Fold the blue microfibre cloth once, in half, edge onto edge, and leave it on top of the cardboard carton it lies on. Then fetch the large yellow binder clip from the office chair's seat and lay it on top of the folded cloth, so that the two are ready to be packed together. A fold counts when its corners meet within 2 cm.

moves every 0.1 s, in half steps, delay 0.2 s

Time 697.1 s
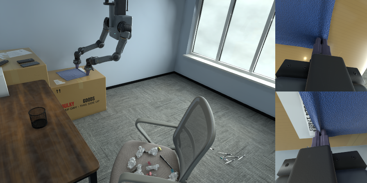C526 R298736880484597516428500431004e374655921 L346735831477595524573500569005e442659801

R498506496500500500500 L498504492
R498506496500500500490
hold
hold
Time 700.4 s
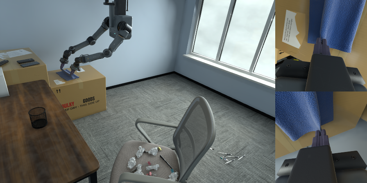C526 R258723841454589493433461437003e349640896 L306722791450586505568535565003e418645784

R490516489 L492516490
R499506497498500503500 L499506497497500501500
hold
hold
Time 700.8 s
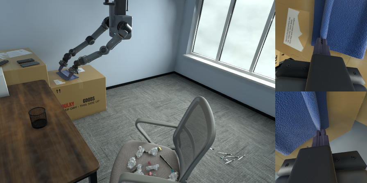C526 R254729837447584487437451440003e348637888 L302728787447585502566540564003e410639787

hold
R498500499500500500525 L500500500500500500525
L500500500
hold
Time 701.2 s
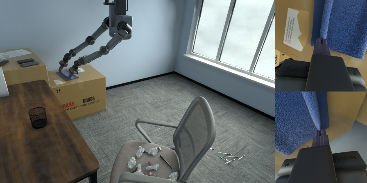C526 R254729837447584486437450440003e348637888 L302729787447585502566540563003e410639787

hold
R500500500
hold
hold
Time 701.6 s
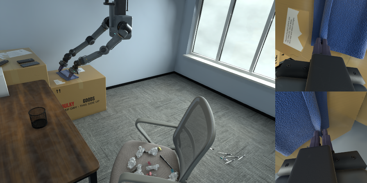C526 R254729837447584487437451440018e348637888 L302729787447585502566540564012e410639787

hold
R500496500 L500494500
R497480498 L498480499
R496464495 L498466496
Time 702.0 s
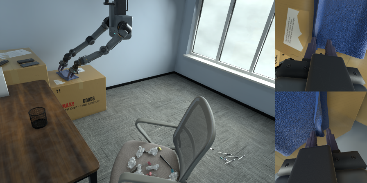C526 R254729837447584486437450440028e348637888 L302729787447585502566540563028e410639787

R498456496498502499500 L498456492500498500500
R504454498497506498500 L504454490503494499500
R517462503493512496500e522526533 L519464488506488499500
R527472510490518496503 L535472486506484499503
